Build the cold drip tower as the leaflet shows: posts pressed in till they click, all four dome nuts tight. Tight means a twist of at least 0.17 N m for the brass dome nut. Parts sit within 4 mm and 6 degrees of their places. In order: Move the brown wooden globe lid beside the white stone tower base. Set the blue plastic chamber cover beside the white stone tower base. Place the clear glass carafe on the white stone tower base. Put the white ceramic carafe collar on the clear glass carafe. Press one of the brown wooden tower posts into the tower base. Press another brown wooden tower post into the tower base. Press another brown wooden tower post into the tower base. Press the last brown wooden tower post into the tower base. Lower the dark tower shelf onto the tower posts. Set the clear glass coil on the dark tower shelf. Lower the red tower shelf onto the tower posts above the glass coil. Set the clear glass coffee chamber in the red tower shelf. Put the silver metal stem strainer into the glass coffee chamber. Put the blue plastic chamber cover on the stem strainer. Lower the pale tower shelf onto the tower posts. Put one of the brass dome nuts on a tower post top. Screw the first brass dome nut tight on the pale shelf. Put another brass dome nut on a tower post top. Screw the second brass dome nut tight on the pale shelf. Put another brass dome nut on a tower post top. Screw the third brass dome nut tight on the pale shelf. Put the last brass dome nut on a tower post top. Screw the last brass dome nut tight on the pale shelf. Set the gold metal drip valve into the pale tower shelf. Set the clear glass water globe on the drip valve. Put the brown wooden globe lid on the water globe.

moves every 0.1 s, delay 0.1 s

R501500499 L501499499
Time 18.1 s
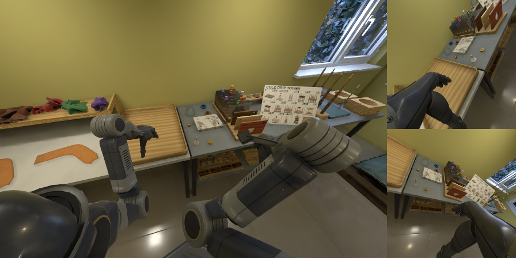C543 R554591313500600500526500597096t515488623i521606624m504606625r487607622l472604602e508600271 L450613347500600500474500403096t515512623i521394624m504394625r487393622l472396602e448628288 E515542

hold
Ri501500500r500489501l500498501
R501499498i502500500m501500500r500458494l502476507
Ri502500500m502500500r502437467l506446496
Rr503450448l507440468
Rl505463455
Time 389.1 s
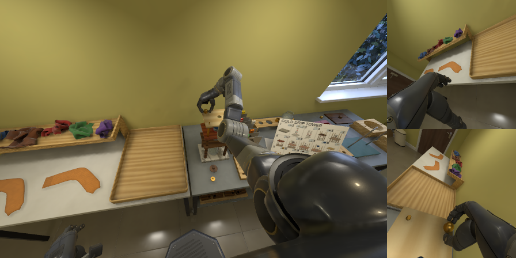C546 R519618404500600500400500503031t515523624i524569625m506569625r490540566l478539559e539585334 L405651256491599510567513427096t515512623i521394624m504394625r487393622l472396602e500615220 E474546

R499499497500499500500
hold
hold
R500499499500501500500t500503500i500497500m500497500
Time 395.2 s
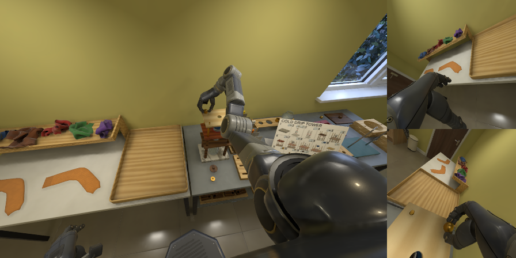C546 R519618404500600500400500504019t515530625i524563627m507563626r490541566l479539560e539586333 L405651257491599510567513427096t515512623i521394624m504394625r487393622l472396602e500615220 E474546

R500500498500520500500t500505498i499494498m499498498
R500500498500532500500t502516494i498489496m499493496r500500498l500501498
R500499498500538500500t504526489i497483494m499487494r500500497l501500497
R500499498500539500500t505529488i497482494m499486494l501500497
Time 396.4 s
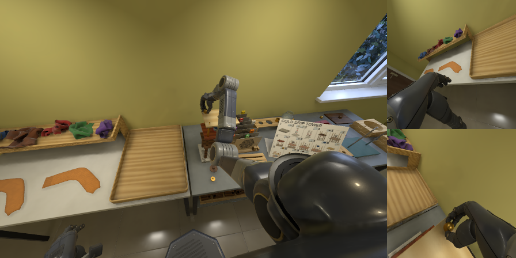C546 R519618404500600500445500583014t513532624i525561626m506560625r490541557l479540552e529608319 L405651257491599510567513427096t515512623i521394624m504394625r487393622l472396602e500615220 E474546

R499499499500529500500t507529488i495481493r499501499l500501499
R500498499500521500500
R500498499500508499500
Rt509529487r500501499
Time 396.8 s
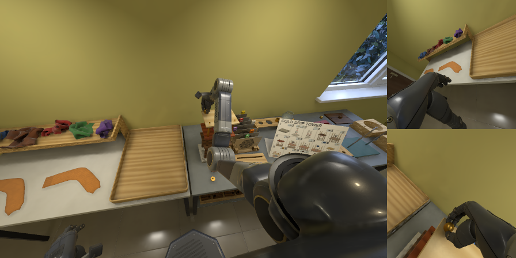C546 R519618404500600500470500595015t512532624i524561626m506560625r490542557l478541551e527611316 L405651257491599510567513427096t515512623i521394624m504394625r487393622l472396602e500615221 E474546

hold
R500498499500503500500
R500499499500517500500
R500499499500529500500
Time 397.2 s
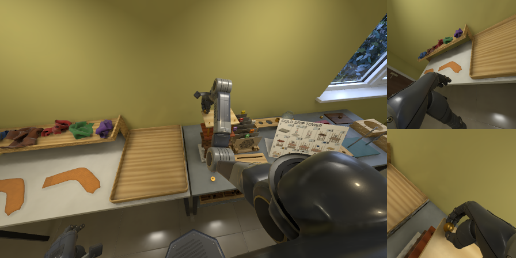C546 R519618404500600500481500598014t513531624i524561626m506559624r490543556l478541551e525611315 L405651257491599510567513427096t515512623i521394624m504394625r487393622l472396602e499615221 E474546

R499498498500521500500t509530487m500490495
hold
hold
Rt512530487
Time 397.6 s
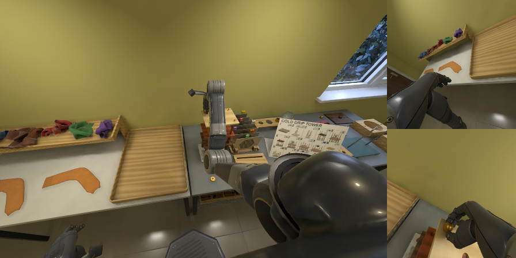C546 R519618404499600501499499600014t511532624i524561626m507559624r490543556l478541551e523612314 L405651257491599510567513427096t515512623i521394624m504394625r487393622l472396602e500615221 E474546

R499498498500503499500
R499498499499513499500
R499498499499521500500
R499498498500516500500
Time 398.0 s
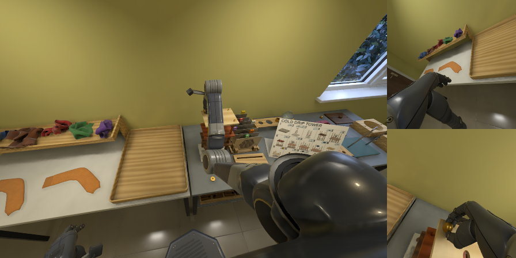C546 R519618404500600500516500599014t510532623i524561626m507559624r490543556l478541551e521611314 L405651257491599510567513427096t515512623i521394624m504394625r487393622l472396602e499615221 E474546

Rt514530487m499490496
R499498499
Rt516530487i496481492
Rt513523491i497485494m499493497
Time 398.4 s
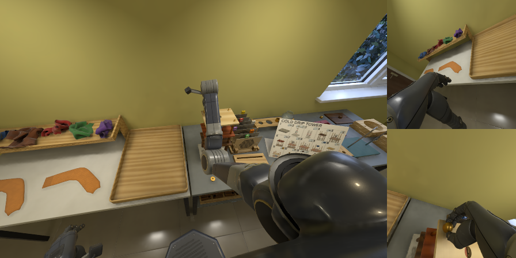C546 R519618404500600501521499598013t510532623i524561626m507558624r490543556l478541551e521611314 L405651257491599510567513427096t515512623i521394624m504394625r487393622l472396602e499615221 E474546

R498498499500495500500t504508498i499495498m500498499
R498498499500491500500t500499500i500501500m500501500
R499498499500493500500
hold
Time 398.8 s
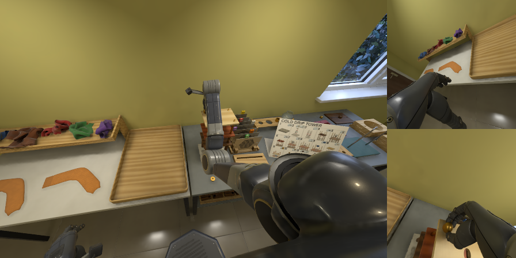C546 R519618404500600501512499599016t510529624i524563626m506559624r490543556l478541551e522612314 L405651257491599510567513427096t515512623i521394624m504394625r487393622l472396602e499615221 E474546

Ri500499500
Rt505502500i499497499m500501501r500498510l501498508
Rt504503500r500500505l500499504
Rt501501500i500499500m500499500r500501500l499500500
